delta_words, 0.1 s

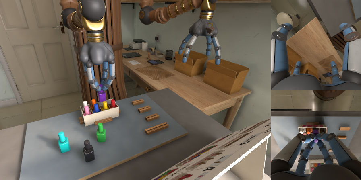R -137 290 552, 0 100 1, 95 0 -30, 10, tips 0 -13 180, 15 0 179, 0 17 180, -15 0 178. L 335 227 793, 0 100 -1, -79 -1 -61, 195, tips 0 110 179, 110 0 179, 0 -110 179, -110 0 179. Camera 445, 1 49 87, 100 -2 0

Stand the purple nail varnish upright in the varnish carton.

R down 7 tipaway 0 close 10t500512494i484500491m502482490r514500491 L right 0
